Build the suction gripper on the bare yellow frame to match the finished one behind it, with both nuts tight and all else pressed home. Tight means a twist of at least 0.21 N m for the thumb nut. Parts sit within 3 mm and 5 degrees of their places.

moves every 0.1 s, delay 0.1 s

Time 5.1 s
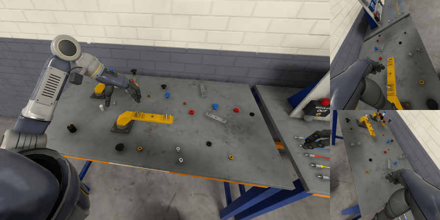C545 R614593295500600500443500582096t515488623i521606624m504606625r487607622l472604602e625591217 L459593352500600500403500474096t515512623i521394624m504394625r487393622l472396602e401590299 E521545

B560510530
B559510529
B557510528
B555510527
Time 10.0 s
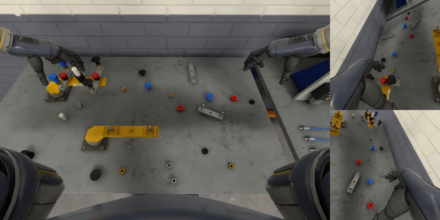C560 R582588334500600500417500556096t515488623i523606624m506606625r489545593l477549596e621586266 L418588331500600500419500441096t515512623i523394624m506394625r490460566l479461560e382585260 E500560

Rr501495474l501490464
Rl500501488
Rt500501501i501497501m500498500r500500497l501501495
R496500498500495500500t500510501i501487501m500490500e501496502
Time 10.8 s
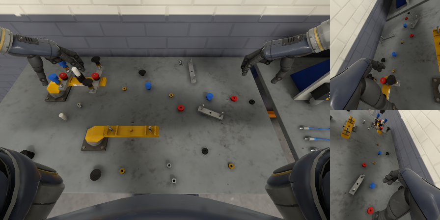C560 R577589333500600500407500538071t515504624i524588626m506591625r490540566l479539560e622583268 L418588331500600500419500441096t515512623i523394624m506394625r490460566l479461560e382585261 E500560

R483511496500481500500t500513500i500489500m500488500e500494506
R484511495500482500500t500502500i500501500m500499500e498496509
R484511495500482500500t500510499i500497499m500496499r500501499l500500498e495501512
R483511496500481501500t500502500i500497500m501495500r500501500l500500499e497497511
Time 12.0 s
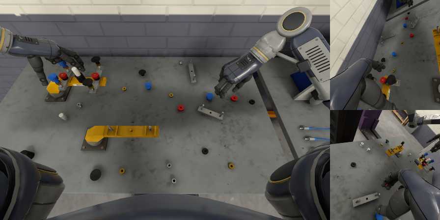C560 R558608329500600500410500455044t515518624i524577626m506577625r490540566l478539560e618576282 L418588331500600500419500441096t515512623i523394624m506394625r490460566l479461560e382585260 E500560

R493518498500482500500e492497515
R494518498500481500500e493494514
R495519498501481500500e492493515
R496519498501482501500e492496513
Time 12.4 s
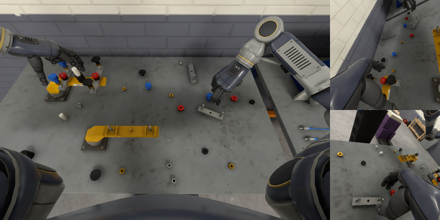C561 R556615329500600500424500435044t515518624i524577626m506577625r490540566l478539560e615575286 L418588331500600500419500441096t515512623i523394624m506394625r490460566l479461560e382585260 E500560

R496519498500482501500e491493515
R497519499500482500500e490494515
R499519499500482500500e489496515
R500519498500484500500e491493513
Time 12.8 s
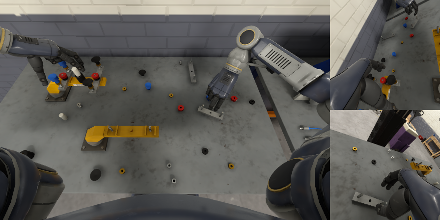C560 R554625328499600500448500415044t515518624i524577626m506577625r490540566l478539560e611572293 L418588330500600500419500441096t515512623i523394624m506394625r490460566l479461560e382585260 E500560

R500517499500487499500e492493511
R500511499501492500500
hold
R500500498500500500500
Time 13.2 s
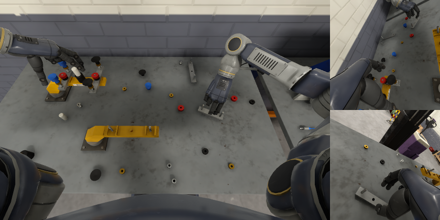C561 R554630328500600500459500409044t515518624i524577626m506577625r490540566l478539560e609571296 L418588330500600500419500441096t515512623i523394624m506394625r490460566l479461560e382585260 E500560

hold
hold
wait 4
R501509499
R501519500
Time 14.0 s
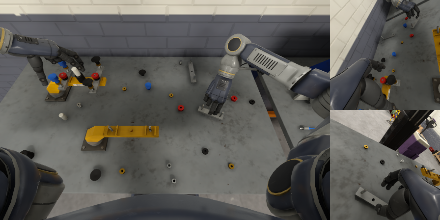C561 R554630328500600500459500409044t515518624i524577626m506577625r490540566l478539560e608571296 L418588330500600500419500441096t515512623i523394624m506394625r490460566l479461560e382585260 E500560

R501525500
R501525500
R501520500e496506502
R501515499t500504500i500494499m500496500e497503502
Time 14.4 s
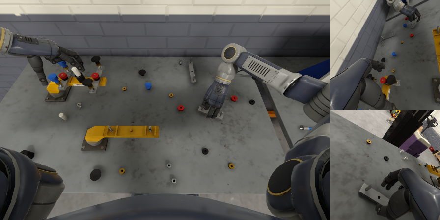C561 R554640329500600500459500409044t515518624i524577626m506577625r490540566l478539560e607576296 L418588330500600500419500441096t515512623i523394624m506394625r490460566l479461560e382585260 E500560

R500508499t500512500i500486499m500488500e498503501
R500503499
R500500499t500510500i499489500m500488500
R500500499i499501500m500495500
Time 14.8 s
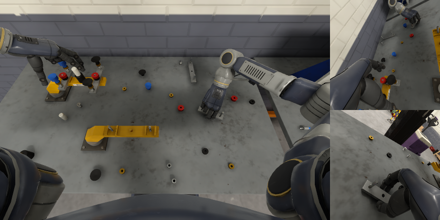C561 R554644329500600500459500409024t515527624i524565625m506566625r490540566l478539560e606577296 L418587330500600500419500441096t515512623i523394624m506394625r490460566l479461560e382585260 E500560

Rt500501499i499499499m500499499
Rt501508498i499496499m500497498r500500498l501500498
Rt501514496i499492498m500494497r500500497
Rt501516496i499492498m500493497l501501497
R501496499t501517495i499491497m500492497r500500497
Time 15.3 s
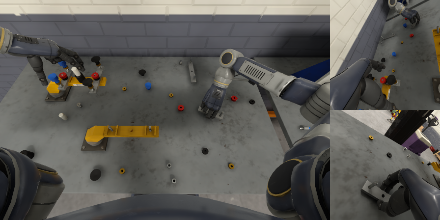C561 R554644329500600500459500409022t515528624i523564625m506565625r490540565l479539559e606577296 L418587331500600500419500441096t515512623i523394624m506394625r490460566l479461560e382585260 E500560

R501492499r500500497l501500497
R500487499m499492497r500500497l500500498
R500483498r500500497l500500498
R500481498r500500497l500500498
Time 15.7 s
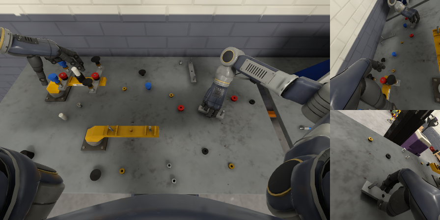C561 R554640329500600500459500409021t515528624i524564625m506565625r490540561l479540555e607575296 L418587330500600500419500441096t515512623i523394624m506394625r490460566l479461560e382585260 E500560

R501481499
R501486499r500501497l500501498
R500491499
R500495499
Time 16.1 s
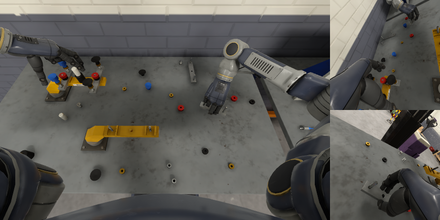C561 R554634329500600500459500409021t515528624i524564625m506565625r490540558l479540553e608573296 L418587330500600500419500441096t515512623i523394624m506394625r490460566l479461560e382585260 E500560

Rr500501499l500501498
hold
R500500499
R500498499r499501499
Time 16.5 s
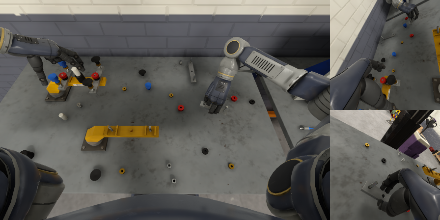C561 R554633329500600500459500409021t515528624i524564625m506565625r490542556l478542551e608573296 L418587330500600500419500441096t515512623i523394624m506394625r490460566l479461560e382585260 E500560

R498487498500503500500e502492500
R495474497500507500500e505487498
R485465494500511500500e505486498
R474463490500513500500e503489499
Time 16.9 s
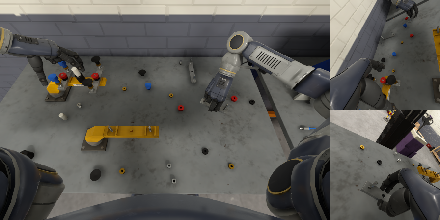C561 R551624327500600500450500413021t515528624i524564625m506564625r490542556l478542551e609569295 L418588330500600500419500441096t515512623i523394624m506394625r490460566l479461560e382585260 E500560

R464469486500514500500e499492503
R457477485500514500500e495493507
R454484485500514500500e492498509
R452488485500515501500e489499511
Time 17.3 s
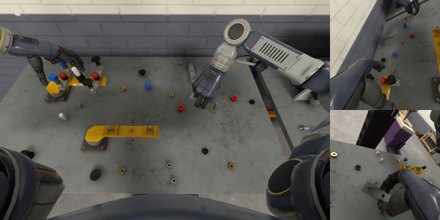C561 R533613321501600500433501425021t515528624i524564625m506564625r490542556l478542551e608566298 L418588330500600500419500441096t515512623i523394624m506394625r490460566l479461560e382585260 E500560

R452490484500515501500e488497512
R452490483500514501500e486494514
R452491483500514501500e482494516
R452491484500514501500e480492517
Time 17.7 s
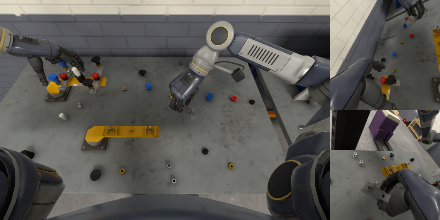C560 R512609314501600500419500442021t515528624i524564625m506564625r490542556l478542551e602563304 L418588330500600500419500441096t515512623i523394624m506394625r490460566l479461560e382585260 E500560

R452491485501514501500e476491518
R452491484501515500500e472486519
R452490484500515501500e471483518
R451491483500514501500e466482518
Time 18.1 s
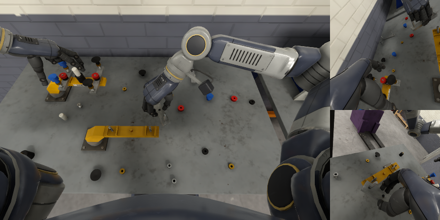C561 R491605307501600499408501460021t515528624i524564625m506564625r490542556l478542551e590557312 L418588330500600500419500441096t515512623i523394624m506394625r490460566l479461560e383585260 E500560

R452491484501514501500e462478516 L501499499
R452491484501514501500e458477514
R452490484500515501500e455476511
R453493484500515500500e452476508
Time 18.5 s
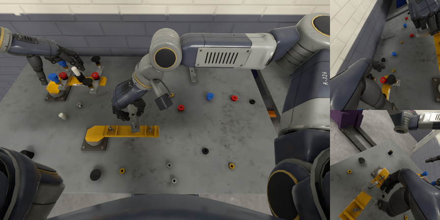C561 R470601300501600499402501481021t515528624i524564625m506564625r490542556l478542551e572547317 L418588331500600500419500441096t515512623i523394624m506394625r490460566l479461560e383585260 E500560

R457502486501514501500e454481504
R463512488501512501500e459488502
R477517493501509501500e472497501
R491517498501506501500e484502500
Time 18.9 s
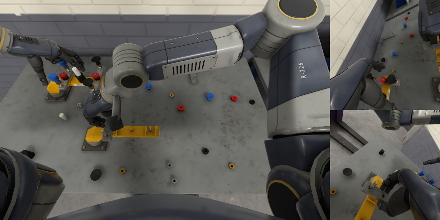C560 R455604295501600499400501497021t515528624i524564625m506564625r490542556l478542551e558541318 L418588331500600500419500441096t515512623i523394624m506394625r490460566l479461560e383585261 E500560

R499511500
R501504500
hold
hold
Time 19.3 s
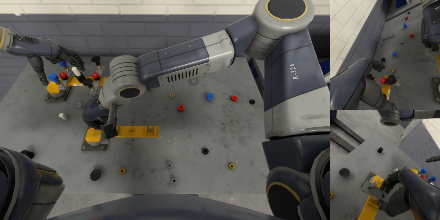C561 R454608295500600499400500501021t515528624i524564625m506564625r490542556l478542551e554542318 L418588331500600500419500441096t515512623i523394624m506394625r490460566l479461560e383585260 E500560

R500501500
R500503502
R501503501501500500500
R502502500
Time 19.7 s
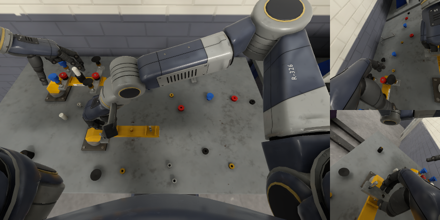C560 R454609296500600500400500501021t515528624i524564625m506564625r490542556l478542551e554542319 L418588331500600500419500441096t515512623i523394624m506394625r490460566l479461560e383585261 E500560

R502502499
hold
R501501498
hold
